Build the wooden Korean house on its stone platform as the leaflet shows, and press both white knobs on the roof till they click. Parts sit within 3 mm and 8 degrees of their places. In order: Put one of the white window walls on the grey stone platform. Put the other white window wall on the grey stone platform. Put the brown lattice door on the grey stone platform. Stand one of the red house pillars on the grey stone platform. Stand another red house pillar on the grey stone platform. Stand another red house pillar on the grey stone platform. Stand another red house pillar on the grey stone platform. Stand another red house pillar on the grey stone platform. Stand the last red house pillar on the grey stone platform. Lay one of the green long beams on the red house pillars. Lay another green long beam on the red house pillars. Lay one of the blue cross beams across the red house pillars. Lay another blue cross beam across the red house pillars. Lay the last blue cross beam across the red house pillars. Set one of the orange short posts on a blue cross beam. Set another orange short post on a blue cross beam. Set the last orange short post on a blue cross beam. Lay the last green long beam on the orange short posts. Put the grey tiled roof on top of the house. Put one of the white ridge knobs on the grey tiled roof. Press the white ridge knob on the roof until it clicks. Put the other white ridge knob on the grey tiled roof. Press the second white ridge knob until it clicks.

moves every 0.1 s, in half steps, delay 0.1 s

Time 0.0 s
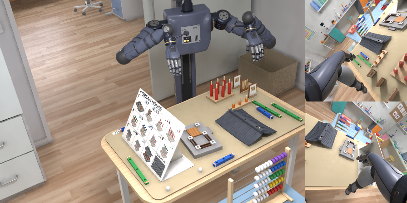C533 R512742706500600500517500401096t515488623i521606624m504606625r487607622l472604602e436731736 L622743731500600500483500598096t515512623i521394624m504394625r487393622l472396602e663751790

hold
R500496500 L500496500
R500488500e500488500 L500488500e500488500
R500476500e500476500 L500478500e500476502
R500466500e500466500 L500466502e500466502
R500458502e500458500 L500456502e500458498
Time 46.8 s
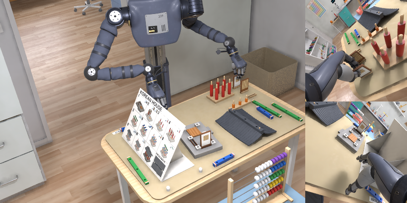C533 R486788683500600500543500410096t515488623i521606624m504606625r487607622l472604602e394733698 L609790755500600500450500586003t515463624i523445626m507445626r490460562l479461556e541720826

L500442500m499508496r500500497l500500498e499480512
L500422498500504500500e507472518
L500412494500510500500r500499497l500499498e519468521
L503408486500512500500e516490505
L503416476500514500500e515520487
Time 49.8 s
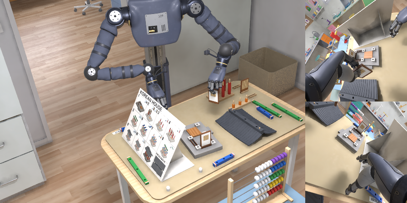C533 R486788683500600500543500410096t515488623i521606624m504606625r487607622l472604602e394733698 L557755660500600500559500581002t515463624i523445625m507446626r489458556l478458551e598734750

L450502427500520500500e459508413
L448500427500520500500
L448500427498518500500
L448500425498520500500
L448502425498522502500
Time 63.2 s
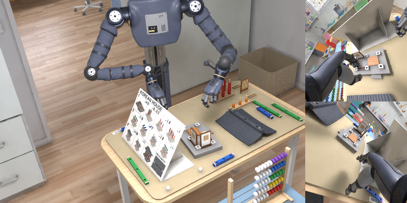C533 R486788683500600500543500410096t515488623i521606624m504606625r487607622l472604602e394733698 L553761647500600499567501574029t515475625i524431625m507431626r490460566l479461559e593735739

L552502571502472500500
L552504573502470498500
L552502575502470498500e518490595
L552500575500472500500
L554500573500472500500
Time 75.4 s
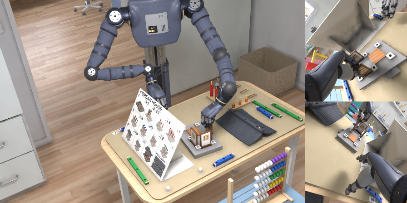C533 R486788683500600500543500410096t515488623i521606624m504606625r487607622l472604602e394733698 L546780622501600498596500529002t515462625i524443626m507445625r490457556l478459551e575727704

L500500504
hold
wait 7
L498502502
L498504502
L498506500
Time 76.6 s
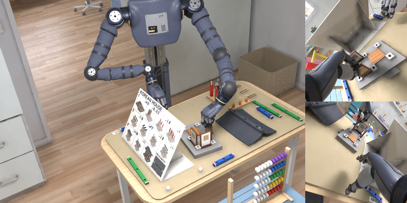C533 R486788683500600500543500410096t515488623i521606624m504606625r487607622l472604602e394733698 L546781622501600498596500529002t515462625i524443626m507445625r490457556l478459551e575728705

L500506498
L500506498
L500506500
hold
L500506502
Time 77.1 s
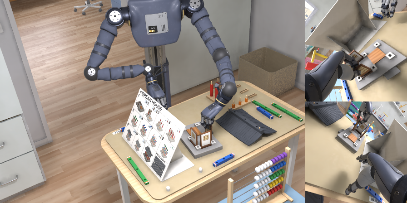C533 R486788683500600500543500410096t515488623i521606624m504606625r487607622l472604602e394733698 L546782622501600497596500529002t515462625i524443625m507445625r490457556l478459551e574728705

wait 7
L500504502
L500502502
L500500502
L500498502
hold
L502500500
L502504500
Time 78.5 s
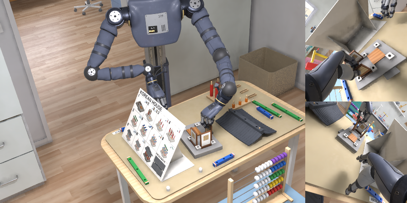C533 R486788683500600500543500410096t515488623i521606624m504606625r487607622l472604602e394733698 L546782622501600498596500529002t515462625i524443625m507445625r490457556l478459551e575728705

L502506500
L500506502
L500506502
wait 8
L500502502
L500498502
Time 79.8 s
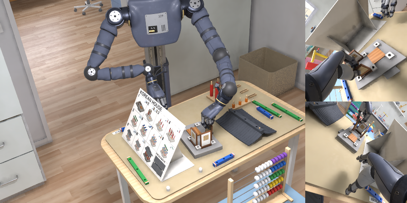C533 R486788683500600500543500410096t515488623i521606624m504606625r487607622l472604602e394733698 L547782622501600497596500529002t515462625i524443625m507445625r490457556l478459551e575728705

L500496502
L500494500t499483494i499505498m499509496
L500492500
L500490500
L500492500
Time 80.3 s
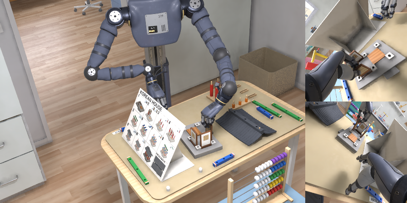C533 R486788683500600500543500410096t515488623i521606624m504606625r487607622l472604602e394733698 L547780622501600498596500529003t515462625i524443625m507445625r490457556l478459551e575728705

L500498500
L500504500
L500506500
hold
hold
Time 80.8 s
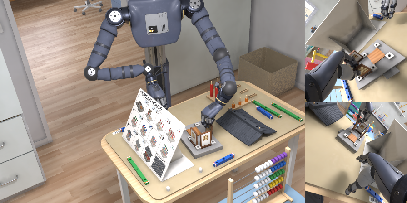C533 R486788683500600500543500410096t515488623i521606624m504606625r487607622l472604602e394733698 L547781622501600498596500529003t515462625i524443625m507445625r490457556l478459551e575728705

L498500500
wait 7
L502500500
hold
L502500500500498500500
L502500498
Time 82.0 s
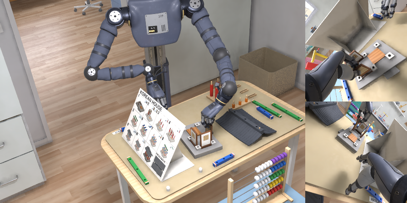C533 R486788683500600500543500410096t515488623i521606624m504606625r487607622l472604602e394733698 L547781622501600498596500529003t515462625i524443625m507445625r490457556l478459551e575728705

hold
L500500498
L500502500
L500502500
hold
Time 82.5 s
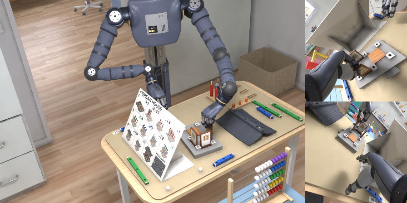C533 R486788683500600500543500410096t515488623i521606624m504606625r487607622l472604602e394733698 L547781622501600498595500530003t515462625i524443625m507445625r490457556l478459551e575728705

hold
L500500500
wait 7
L498500500
L498502500
hold
L500502500
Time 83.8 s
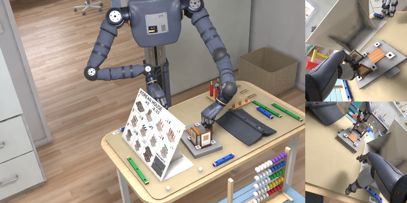C533 R486788683500600500543500410096t515488623i521606624m504606625r487607622l472604602e394733698 L547782622501600498595500530003t515462625i524443625m507445625r490457556l478459551e575728705

L500504500
L500504500
L500504500
hold
L502502500t501483494
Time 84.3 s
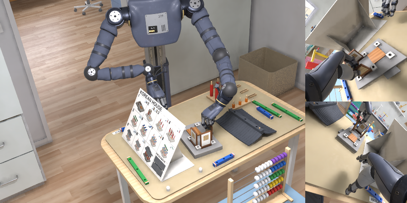C533 R486788683500600500543500410096t515488623i521606624m504606625r487607622l472604602e394733698 L547783622501600498595500530003t515462625i524443625m507445625r490457556l478459551e574728705

hold
hold
hold
L500502500
L500506500
L498508500
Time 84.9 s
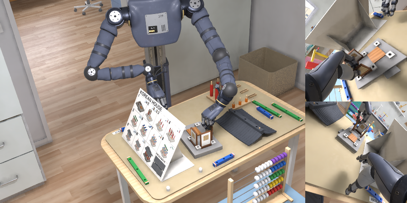C533 R486788683500600500543500410096t515488623i521606624m504606625r487607622l472604602e394733698 L547783622501600498595500530003t515462625i524443625m507445625r490457556l478459551e574728704

L498506500
L500504502
hold
hold
hold
hold
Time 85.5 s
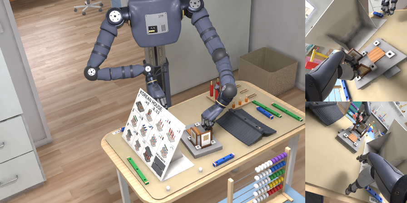C533 R486788683500600500543500410096t515488623i521606624m504606625r487607622l472604602e394733698 L547784622501600498595500530003t515462625i524443625m507445625r490457556l478459551e574728704

hold
L500502500
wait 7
L498504500
L496506500t500487496i499504499m499508497
Lt500496499i500501500m500503499
Lt500501500i500499500m500499500
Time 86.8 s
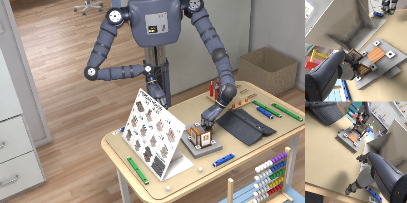C533 R486788683500600500543500410096t515488623i521606624m504606625r487607622l472604602e394733698 L546784622501600497595500530003t515462625i524443626m507444626r490457556l478459551e573728704

Lt500502500i500498500m500498500
Lt500503500i500496500m500496500
Lt500504500i500495500m500496500
Lt500510499i500491500m500491500r500502504l500501502
Lt500508499i500495500m500493500l500502505
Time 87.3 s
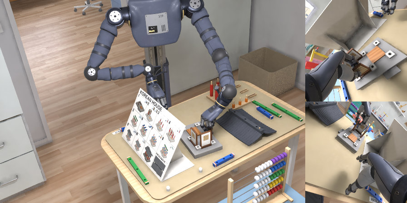C533 R486788683500600500543500410096t515488623i521606624m504606625r487607622l472604602e394733698 L546785622501600498595500530012t515466626i524438626m507440626r490457556l478459551e573728704

Lt500505499r500502507l500501504
hold
Ll501500502
Lr500500502l500500502
Lr500500502
Lr500500502l500500502
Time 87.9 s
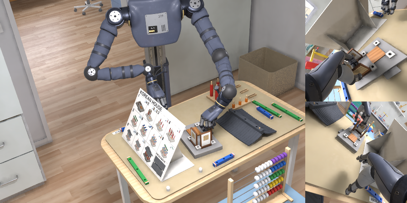C533 R486788683500600500543500410096t515488623i521606624m504606625r487607622l472604602e394733698 L546785622501600498595500530024t515473624i524434626m507434626r490460564l478460557e573728704

Lt500499500r500500502
L500496500l501501502
L500476500
L500454500500498500500
L500436502500494500500
L501432510500490500500t500504500i499497500m499496500
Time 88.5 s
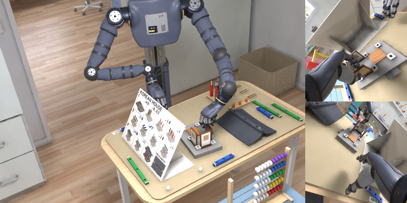C533 R486788683500600500543500410096t515488623i521606624m504606625r487607622l472604602e394733698 L546778622501600497595500531023t515472624i524434626m507434626r490460566l479461560e575728705

L508446531502480502500t500506500i499495500m499495500
L515466553502472502500
L522478571502470502500i500497500
L525478582502472502500
L527484586502476500500
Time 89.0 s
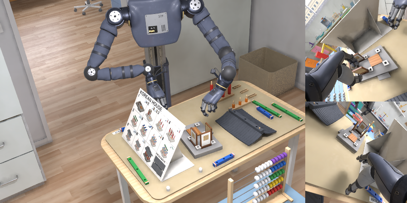C533 R486788683500600500543500410096t515488623i521606624m504606625r487607622l472604602e394733698 L550767634500600498586501551033t515477624i523429626m506429626r490460566l479461560e585732718

L527490586502478500500
L525494586502478502500
L525494586502478500500
L525496586502478500500
L527498586502476500500e522494599
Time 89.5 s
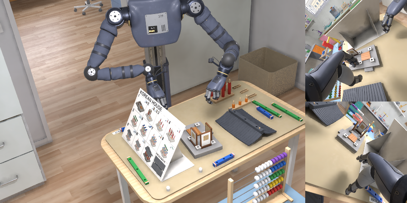C533 R486788683500600500543500410096t515488623i521606624m504606625r487607622l472604602e394733698 L557764657501600499573500568034t515478624i523429626m506429626r490460566l479461560e596735743

L525500588502476502500
L523500587502478500500
L523502589502480500500
L523502589500480500500e500472610
L521502591500482500500e487472611
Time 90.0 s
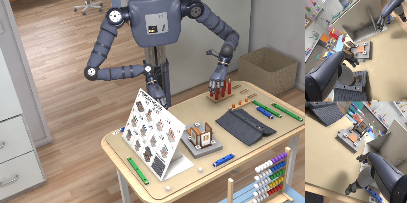C533 R486788683500600500543500410096t515488623i521606624m504606625r487607622l472604602e394733698 L564764681500600499557501582034t515478624i523429626m506429626r490460566l479461560e601730772

L517502593502482500500e475470613
L519504593502482498500e463466612
L521506591502482498500e449464611
L519510591502480500500e436464608
L517512585502478500500
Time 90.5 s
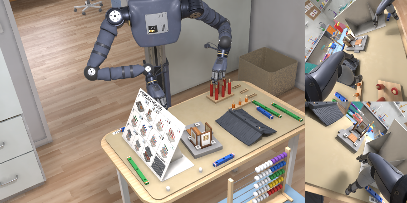C533 R486788683500600500543500410096t515488623i521606624m504606625r487607622l472604602e394733698 L569765709500600500540501592034t515478624i523429626m506429626r490460566l479461560e589719809

L512522569500476498500
L509536547500476498500
L505560524502486500500
L502578508
L500568500500500500500
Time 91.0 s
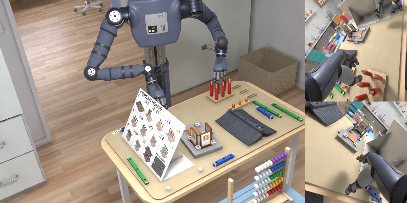C533 R486788683500600500543500410096t515488623i521606624m504606625r487607622l472604602e394733698 L571778720500600500525500597034t515478624i523429626m506429626r490460566l479461560e574717820

L500548498
L498536500
L498530500
L500524500
L500516498
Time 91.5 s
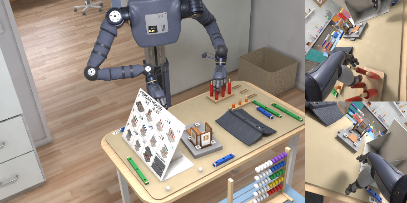C533 R486788683500600500543500410096t515488623i521606624m504606625r487607622l472604602e394733698 L571787720500600500525500597034t515478624i523429626m506429626r490460566l479461560e573720819

L500508498
hold
hold
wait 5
Lt500494500i500506500m500506500
hold
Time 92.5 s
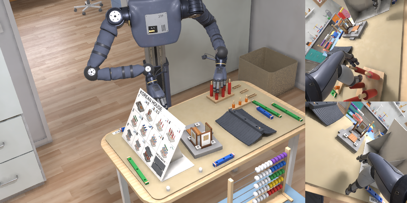C533 R486788683500600500543500410096t515488623i521606624m504606625r487607622l472604602e394733698 L571789719500600500525500597034t515478624i523429626m506429626r490460566l479461560e573721818

Li500506500m500506500
Lt500495500i500506500m500506500
Lt500496500i500506500m500506500
Lt500496500i500506500m500506500
Lt500496500i500506500m500506500
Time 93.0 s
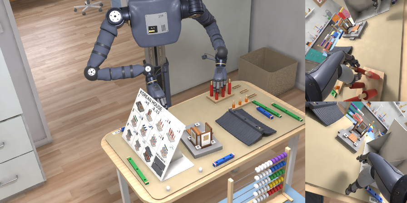C533 R486788683500600500543500410096t515488623i521606624m504606625r487607622l472604602e394733698 L571789719500600500525500597015t515469624i524438626m506439626r490460566l479461560e573721818

Lt500501500i500501500m500506500
Lm500506499
Lt500493498i499505498m500502498
Lt501486497i499507498m500502498r500500497l500500498
Lt500489498i500505499m500500499l501500497
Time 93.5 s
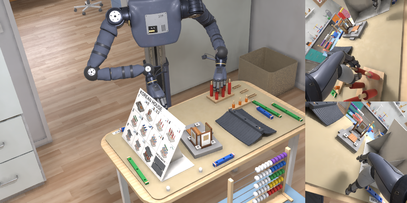C533 R486788683500600500543500410096t515488623i521606624m504606625r487607622l472604602e394733698 L571789719500600500525500597013t515471625i524441626m506445626r490460566l479461560e573721818

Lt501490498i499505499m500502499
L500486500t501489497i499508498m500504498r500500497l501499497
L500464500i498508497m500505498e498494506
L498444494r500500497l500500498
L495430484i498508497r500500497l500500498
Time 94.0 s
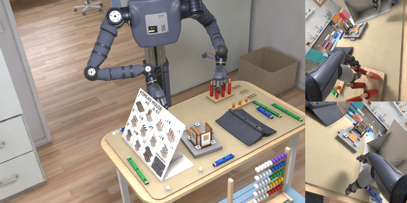C533 R486788683500600500543500410096t515488623i521606624m504606625r487607622l472604602e394733698 L571785719500600500525500597010t515468625i525441626m506443625r491460562l479460555e573720819

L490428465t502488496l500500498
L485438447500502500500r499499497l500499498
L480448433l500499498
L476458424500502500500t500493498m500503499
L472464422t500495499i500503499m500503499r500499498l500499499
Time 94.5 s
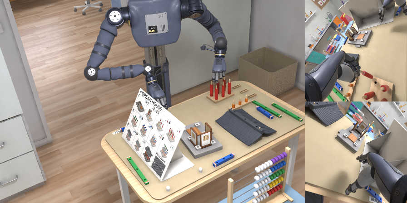C533 R486788683500600500543500410096t515488623i521606624m504606625r487607622l472604602e394733698 L568768709500600500526500597000t516458622i523447624m506447624r490459558l479460552e579726810

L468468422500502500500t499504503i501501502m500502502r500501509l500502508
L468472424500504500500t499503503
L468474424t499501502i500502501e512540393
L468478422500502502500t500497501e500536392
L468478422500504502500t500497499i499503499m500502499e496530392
